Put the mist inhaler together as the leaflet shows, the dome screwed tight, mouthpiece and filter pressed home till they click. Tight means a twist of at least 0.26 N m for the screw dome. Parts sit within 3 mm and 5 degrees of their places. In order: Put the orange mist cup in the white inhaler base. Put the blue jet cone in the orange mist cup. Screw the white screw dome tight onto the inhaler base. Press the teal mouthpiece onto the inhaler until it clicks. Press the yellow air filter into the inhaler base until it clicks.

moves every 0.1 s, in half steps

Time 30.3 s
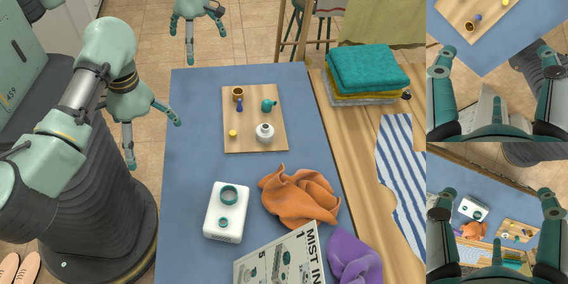C553 R456637361500600500512500599142t500418647i571541647m429541647e430592297 L483634440500600500488500401142t500582647i571459647m429459647e446588498

R497498499 L497498499
B504498496
B513495487
B524490476
B533485466
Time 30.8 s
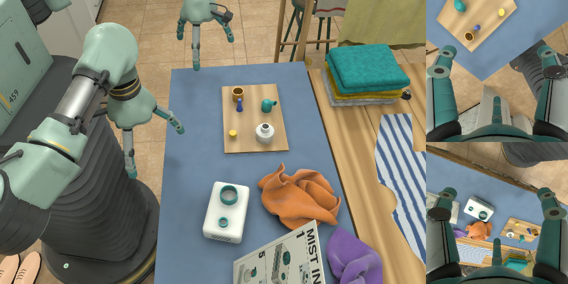C553 R460636353500600499517500599142t500418647i571541647m429541647e431592292 L491634430500600499483499401142t500582647i571459647m429459647e454589491

B538482461
B538482461
B534484465
B525488474
B513494486
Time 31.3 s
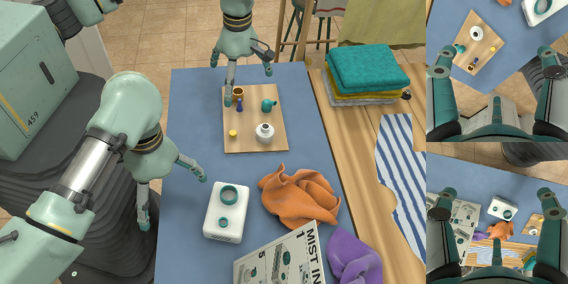C553 R470637327499600501529500596142t500418647i571541647m429541647e433592271 L511634400500600501471501404142t500582647i571459647m429459647e482588466

hold
hold
hold
hold
hold
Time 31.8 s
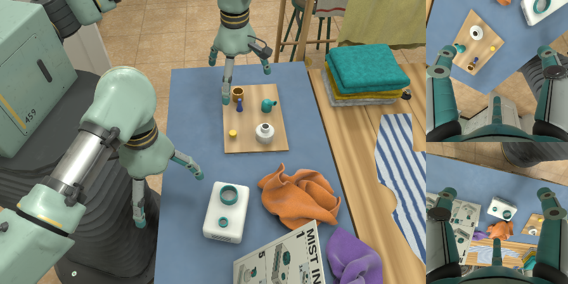C553 R469636329500600500529500596142t500418647i571541647m429541647e432592270 L509634401500600500471500404142t500582647i571459647m429459647e483588465

hold
hold
hold
hold
L496496502
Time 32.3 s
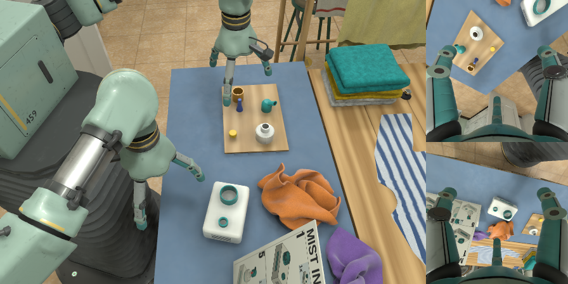C553 R469637328500600500529500596142t500418647i571541647m429541647e433592270 L510634401500600500471500404142t500582647i571459647m429459647e483588465

hold
hold
Rt500501501
Rt500521507i493497504m507496504
Rt500554510i473487509m526485509
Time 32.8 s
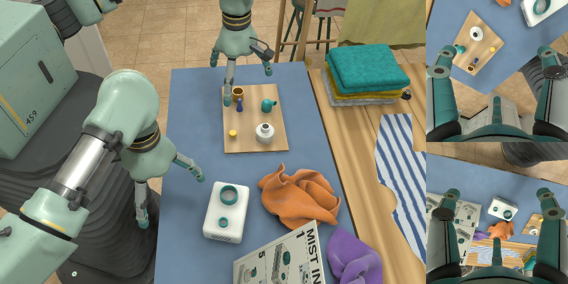C553 R470637328500600500529500596136t500430651i568540648m432539649e433592270 L510634401500600500471500404142t500582647i571459647m429459647e483588464

Rt500582500i452476509m546473509
Rt500595474i452476505m546472505
Rt500565474i468484501m531481501
Rm514491499
Rt500507494
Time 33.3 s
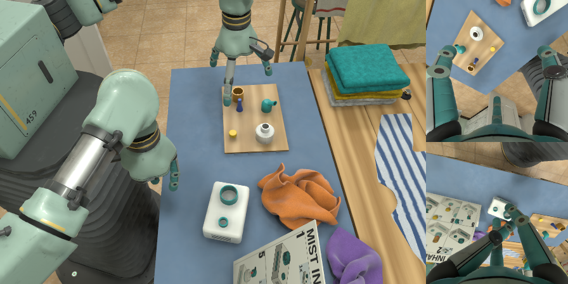C553 R469637328500600500529500596036t500531633i519515656m479511656e433592270 L510634401500600500471500404142t500582647i571459647m429459647e483588465

Rt500497502i495497496m505498496
Rt500488509i494494484m507497484
Rt500475514i497495465m505498465
Rt500474512i504498458m498501458
Rt500483507i506501471m495503472
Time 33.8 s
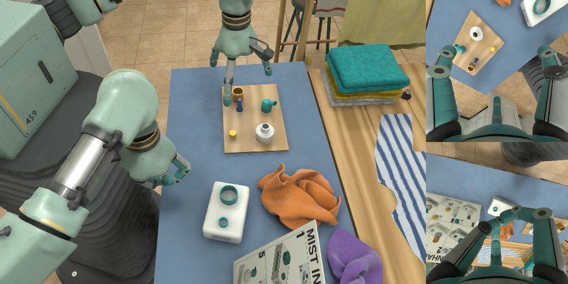C553 R469637328500600500529500596012t500511643i514507620m486506619e433592270 L510634401500600500471500404142t500582647i571459647m429459647e483588465

Rt500487506i502503484m498504485
Rt500492503i503502495m497503495
Rt500495501i502502496m498502497
R497498499499498498500i501501497m499501497 L496498502t500495500i495503500m505503500
R498502501498492496500 L498502508500496500500t500488500i489506500m511506500
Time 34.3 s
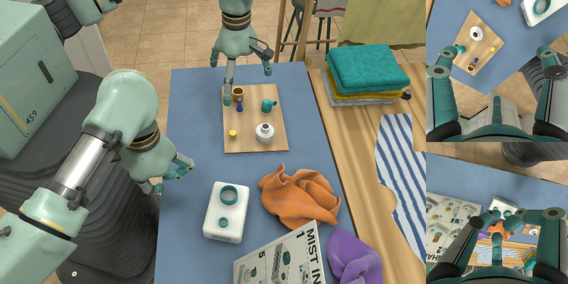C553 R469637328500600500529500596009t500500647i516509608m484509609e433592270 L510634401500600500471500404142t500581647i570460647m430460647e483588465

R501508502496484493500 L498506517500492500500t500488500i490506500m510506500
R505516502494474489500 L499512528500486500500t500490500i491505500m509505500
R508520502492466486500 L501516536500482500500t500494500i490506500m509506500
R509522504490462485500 L501518540500480500500t500495500i490506500m510506500
R509524504490460485500 L501520540500480500500t500495500i491505500m510505500
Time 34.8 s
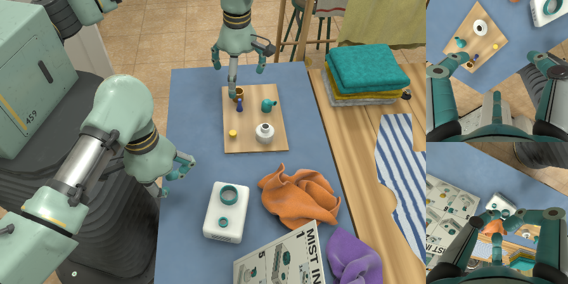C553 R472641328509599495507504600009t500500647i516509608m484509608e433592270 L510637408500600500482500402107t500565647i552470647m448470647e481591470

R507524505490460485500 L499520539500480500500t500494500i490506500m510505500
R508524502491460484500 L499520539500480500500t500493500i490506500m510506500
R508522502490460482500 L499518539500480500500t500492500i490506500m510506500
R507522501490460482500 L500518538500480500500t500491500i490506500m510506500
R507522501491460484500 L500518537502480499500t500491500i496502500m504502500
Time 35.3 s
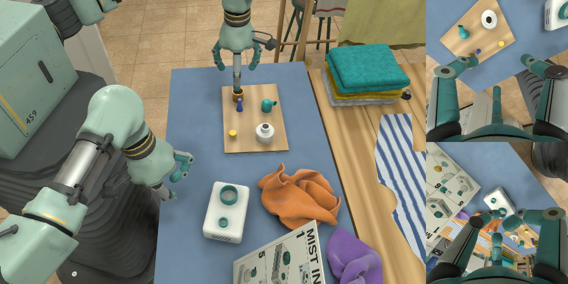C553 R474646329522597493480511597009t500500647i516509608m484509608e432594269 L511642416500600500496500400080t500554647i539478647m461477647e478595477

R507522501490460485500 L500520537502480499500t500491500i495503500m505503500
R507524501490460485500 L500522538500480500500t500490500
R507524501490460482500 L500522538500480500500t500498499i495503499m505503499
R507524501491460484500 L500520538500480500500t500489497i483510495m517510495
R508524502491460484500 L500520537500480500500t500498499i497501499m503502499
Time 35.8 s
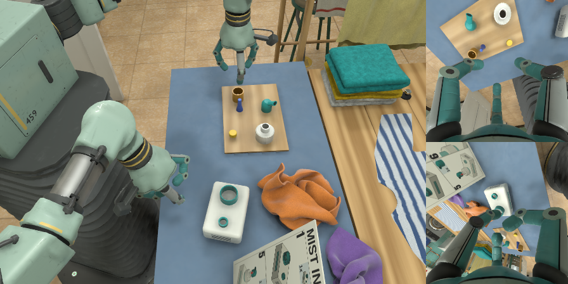C553 R477652330536593495451523584009t500500647i516509608m484509608e431596267 L511648425500600500513500401052t500540645i527485645m473484645e475599484

R510524501490460485500 L500518538500480500500t500489498i490505497m510506497
R509524500490460482500 L500518538500480500500t500500501i508495502m492495502
R509522500490460482500 L500520538502480499500
R507524501491460484500 L500520537501480497500t500503502
R509524500491460484500 L501520536499480498500
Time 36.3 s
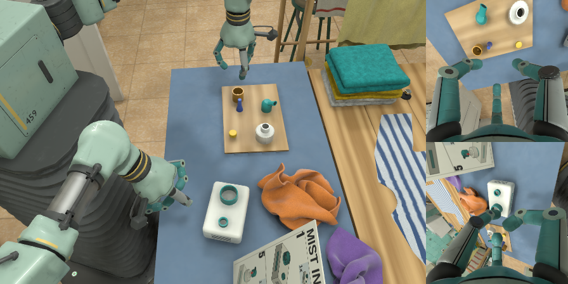C553 R480657330547588501433535566009t500500647i516509608m484509608e428601264 L512652433500600500527500404059t500539646i532481646m468481646e471602490

R509524500491460484500 L501522536500480500500
R507524501491460484500 L500522537500480500500
R509524500489462483500 L499522535500480500500
R508524498489462483500 L497522536500480500500
R508524498491460484500 L499524535500480500500
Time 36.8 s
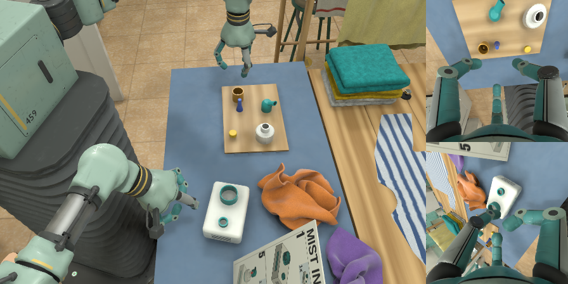C553 R483664330556582511421549538009t500500647i516509608m484509608e424606260 L513658442500600500543500410061t500539647i533480646m467481646e467605495

R508524498491460484500e473522480 L499526535502480499500
R509524500491460484500e477518483 L499526532502480499500e490520510
R509522500490460482500 L500526530500480500500
R509526500491460484500 L499532528500480500500
R511522499491460484500 L498532526500480500500
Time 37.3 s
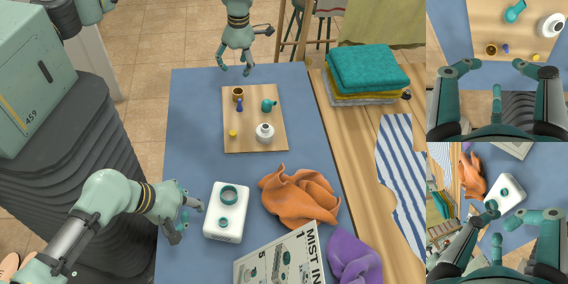C553 R486669331560576523421560509009t500500647i516509608m484509608e418611256 L513665449500600500556500417061t500539647i533480646m467481646e464609499

R511522499491460484500 L499534523500480500500
R509524500491460484500 L497536520500480500500
R509524500490460482500 L497538515500480500500
R510524501490460482500e494504497 L498540513499480498500
R511524499491462484500 L499542510499480498500
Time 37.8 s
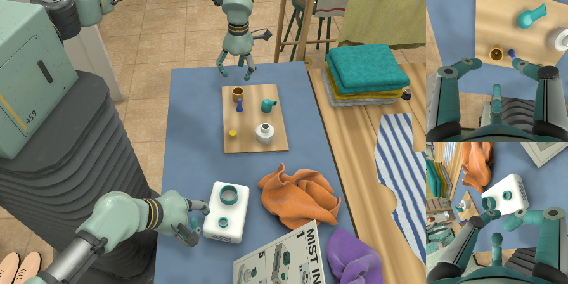C553 R489675332560571537430569481009t500500647i516509608m484509608e415614254 L513674453500600500568500427061t500539647i533480646m467480646e461613501

R511522499491462484500 L498542508500480500500
R511522499490462485500 L497540506502480499500
R509520500491464484500 L497538504502482499500
R509518500492468486500 L496534502500484500500
R504514500494474489500 L498526501500488500500
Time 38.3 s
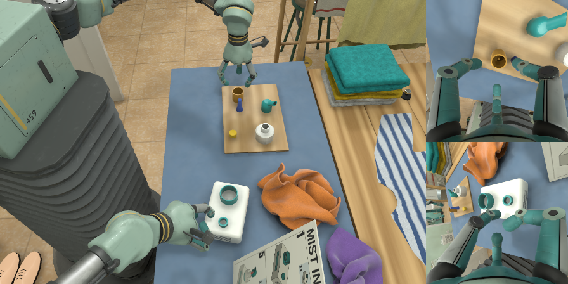C553 R491680332556567548447574459009t500500647i516509608m484509608e415613254 L513683454500600500578500437061t500539647i533480646m467480646e461617501

R504510500496480493500 L498518501500490500500
hold
R500500500499496498500
hold
hold
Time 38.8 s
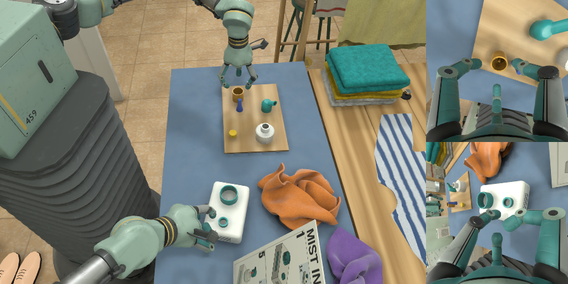C553 R492681332555567551451575455009t500500647i516509608m484509608e417611255 L513685454500600500580500440061t500539647i533480646m467480646e461619501

R496498500
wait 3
R496496500 L496496497
R495496498 L496494497
hold
R496496500
hold
hold
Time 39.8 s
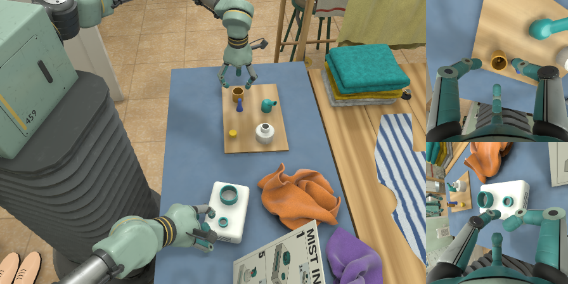C553 R492681332555567551451574455009t500500647i516509608m484509608e416611255 L513685454500600500580500440061t500539647i533480646m467480646e461618501

L497498499t500499499
L496508497t500498499i499501500m501501500
L497518495t500493498i492505498m508505498
L497528495t500499500i499501500m501501500
L498530496t500494499i492505498m508505498
L498530496t500500501i500500501m500500501
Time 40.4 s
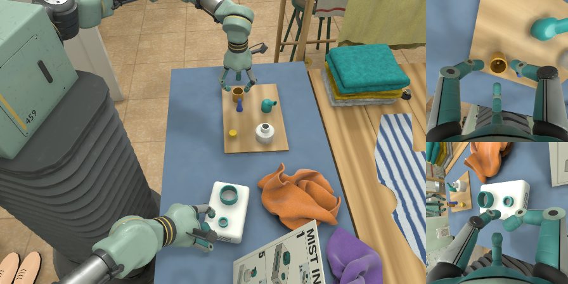C553 R491681332555567551451575455009t500500647i516509608m484509608e416611255 L513689454500600500580500440053t500535646i529483646m470483646e461621500

L498528496t500497500i495503499m505503499
L497528495501500497500t500502501i502499501m498499501
L498526496t500501501i502499501m498499501
L498518496
hold
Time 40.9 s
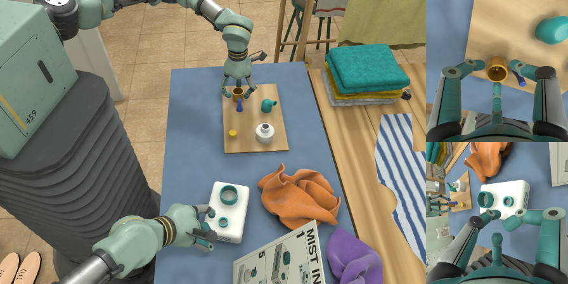C553 R491681332555567551451575455009t500500647i516509608m484509608e416611255 L513696453500600500580500440051t500534647i529483646m471484646e461623499

hold
Lt500495500i497502500m503502500
Lt500494500i496502500m504502500
Lt500494500i496502500m504502500
Lt500494500i496502500m504502500
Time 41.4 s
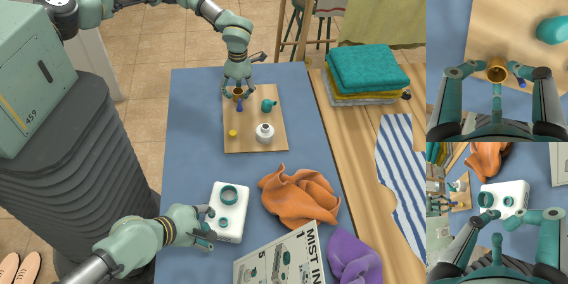C553 R491681332555567551451575455009t500500647i516509608m484509608e416611255 L513696453501600500580500440043t500529647i526485646m474485646e461624499

Lt500494500i496502500m504502500
Lt500494500i496502500m504502500
Lt500497500i496503500m504502500
Lt500496498i495503498m505503498
Lt500490496i488507495m512507495
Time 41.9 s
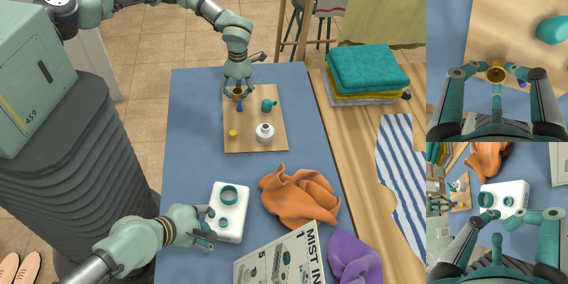C553 R491681332555567551451575455009t500500647i516509608m484509608e416611255 L513696453501600500580500440035t500524647i523486647m477486647e461624499

Lt500485493i481511491m518511491
Lt500484493i481511490m519511490
Lt500485493
hold
hold
L497476499
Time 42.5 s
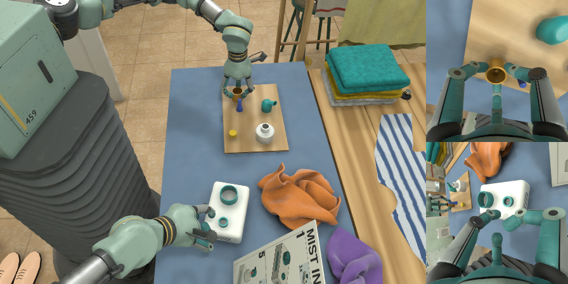C553 R491681332555567551451575455009t500500647i516509608m484509608e416611255 L513696453501600500580500440033t500523646i522487646m478487646e461624499

L497454499
L498426496
L496412489
L495408473
L493416454
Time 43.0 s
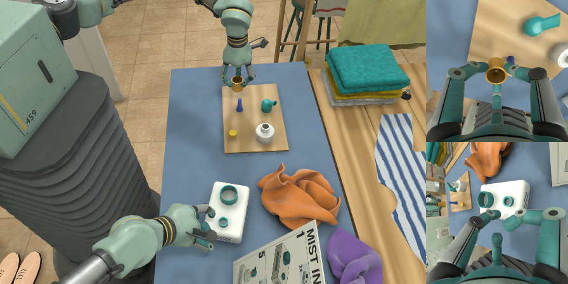C553 R491681332555567551451575455009t500500647i516509608m484509608e416611255 L513680450501600500580499440033t500523646i522487646m478487646e462618500

L491434430
L490450414
L488466404
L489474401
L488482399498500501500
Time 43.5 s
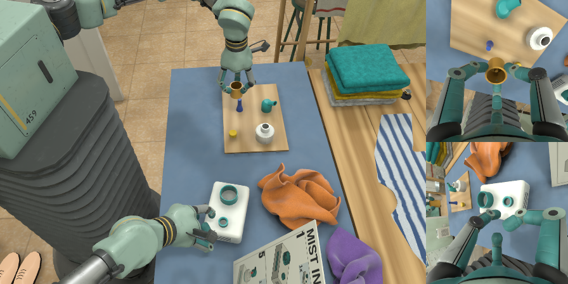C553 R492681332555567551451574455009t500500647i516509608m484509608e416611255 L511671431501600501580500440033t500523646i522487646m478487646e470615491

L487486400
L487488400
L487490400
L486492398
L486494398i483512491
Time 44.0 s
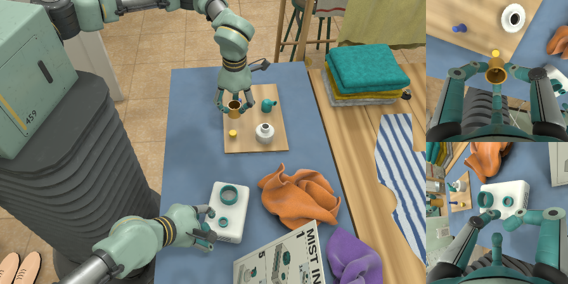C553 R492681332555567551451575455009t500500647i516509608m484509608e416611255 L509670411500600500580500440033t500523646i522487646m478487646e480616475

L486496398
L486498398
L486498398
L486496398
L487496398
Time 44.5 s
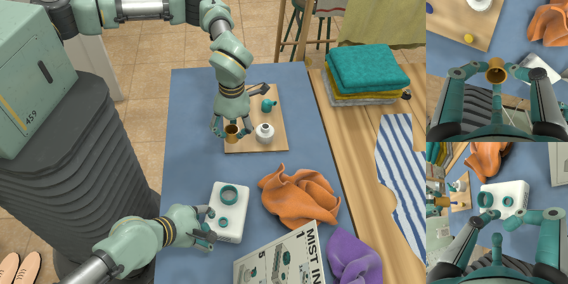C553 R491681332555567551451575455009t500500647i516509608m484509608e416611255 L506669386500600500580500440033t500523646i522487646m478487646e487617456

L488498399
L488500399
L488500402
L488502402
L488506404e495510400
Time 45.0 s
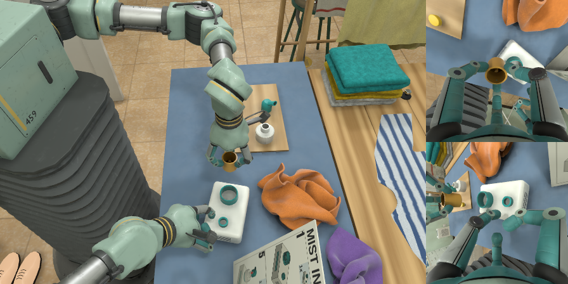C553 R491681332555567551451575455009t500500647i516509608m484509608e416611255 L504670363500600500580500440033t500523646i522487646m478487646e489617434

L491512412e490518407
L491518425e488518420
L492524452
L495528478
R497498504 L497522495
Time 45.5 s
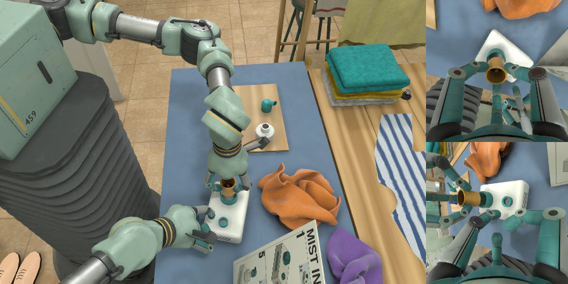C553 R491681331555567551451575455009t500500647i516509608m484509608e416611255 L503675351500600500580500440033t500523646i522487646m478487646e487620420

hold
hold
hold
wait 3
L498498505
Lt500486494i482511491m518510491
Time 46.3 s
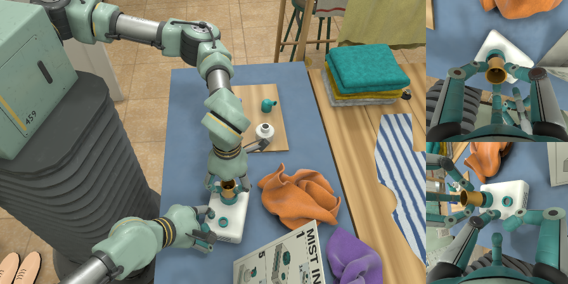C553 R491681331555567551451575455009t500500647i516509608m484509608e416611255 L503676350500600500580500440033t500523646i522487646m478487646e487621419

L498498505
hold
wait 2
L499502503
L499506503
L499510503
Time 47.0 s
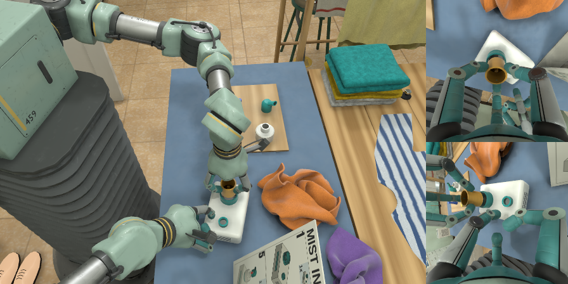C553 R491681332555567551451575455009t500500647i516509608m484509608e416611255 L503677351500600500580500440033t500523646i522487646m478487646e487621420

L499508503
L499508503
hold
L496504502
L496502502
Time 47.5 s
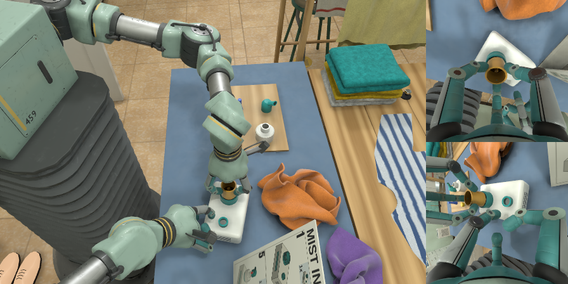C553 R491681332555567551451575455009t500500647i516509608m484509608e416611255 L504679351500600500580500440033t500523646i522487646m478487646e487623420

L499504503
L499504503
L499506503
L496508502
L499510503
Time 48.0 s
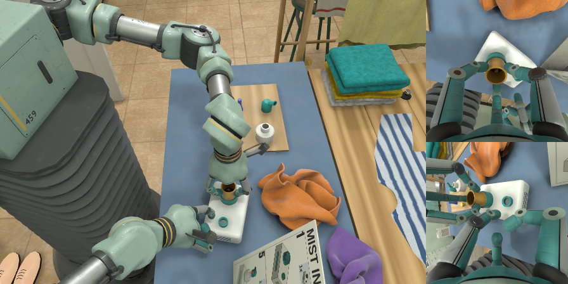C553 R491681332555567551451575455009t500500647i516509608m484509608e416611255 L503681351500600500580500440033t500523646i522487646m478487646e486624420

L499510503
L499510503
L496510502
L497508504
L497506504
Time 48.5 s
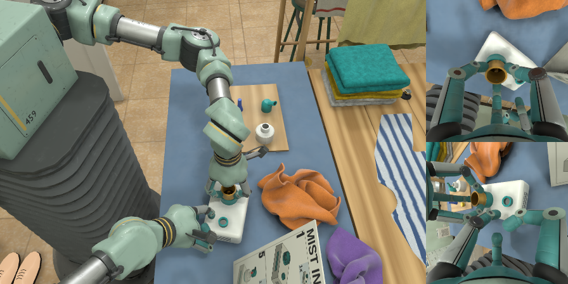C553 R491681332555567551451575455009t500500647i516509608m484509608e416611255 L503683351500600500580500440033t500523646i522487646m478487646e486626420

hold
L499500503
L499500503
hold
L498500501
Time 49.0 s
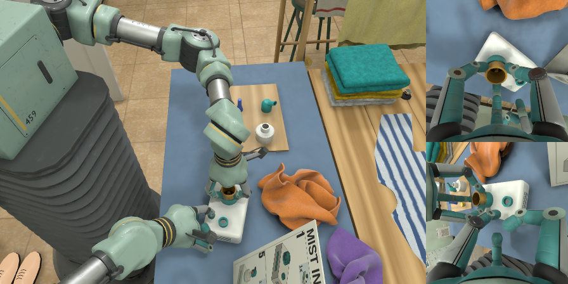C553 R491681332555567551451575455009t500500647i516509608m484509608e416611255 L503685351500600500580500440033t500523646i522487646m478487646e486626420

L498500501
L498502501
Li481511490
L499498503
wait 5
Lt500492497i489506495m510506496
Lt500499500i499501500m501501500
L496498502t500501500i501499500m499499500
